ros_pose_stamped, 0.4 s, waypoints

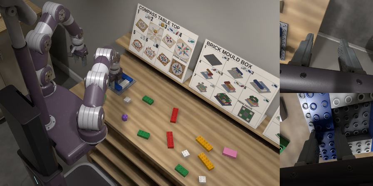R 475 116 27, 0 0 -100, 100 4 0, 31. L 394 322 131, 0 -1 -100, -19 98 -1, 48. Base. Camera -405 -883 1448, 49 44 -75, 69 -73 2
right_pose: {position: {x: 0.4750, y: 0.1162, z: 0.0268}, orientation: {x: -0.693, y: -0.721, z: -0.001, w: 0.002}}
right_gripper: {position: 0.0308}
left_pose: {position: {x: 0.3943, y: 0.3222, z: 0.1310}, orientation: {x: 0.097, y: -0.995, z: 0.003, w: 0.002}}
left_gripper: {position: 0.0485}
base: {forward: 0.0000, left: 0.0000, turn_left: 0.000}

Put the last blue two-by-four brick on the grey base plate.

right_pose: {position: {x: 0.4744, y: 0.1160, z: 0.0233}, orientation: {x: -0.693, y: -0.721, z: -0.001, w: 0.002}}
right_gripper: {position: 0.0000}
left_pose: {position: {x: 0.3942, y: 0.3222, z: 0.1310}, orientation: {x: 0.097, y: -0.995, z: 0.003, w: 0.002}}
